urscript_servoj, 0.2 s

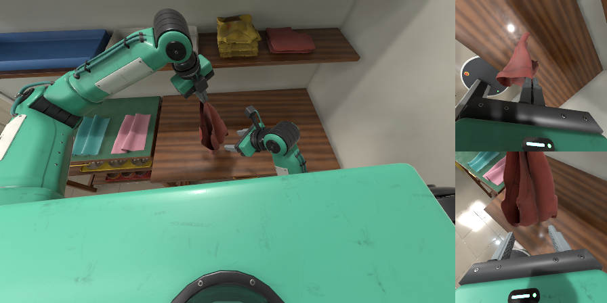R joints -1 7 -22 144 22 -98 -11, 405 -63 1037, 46 51 -73, 73 -68 -1, 70. L joints 74 27 -67 115 75 -99 117, 517 33 1148, 17 -17 -97, 55 -80 24, 2. Torso joints 757. Base. Camera 117 -6 1527, 44 -5 -89, -11 -99 0
servoj([-0.0125, 0.1231, -0.3851, 2.5086, 0.3831, -1.7052, -0.1905]) # right
rq_move(93) # right
servoj([1.2980, 0.4631, -1.1661, 2.0081, 1.3014, -1.7331, 2.0472]) # left
rq_move(251) # left
set_torso([0.757])
set_base([0.000, 0.000, 0.0000])

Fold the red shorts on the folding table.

servoj([-0.0176, 0.0629, -0.4915, 2.5102, 0.1922, -1.7472, -0.0966]) # right
servoj([1.2974, 0.4636, -1.1659, 2.0085, 1.3013, -1.7327, 2.0486]) # left
rq_move(255) # left
set_base([0.000, 0.000, 0.0003])
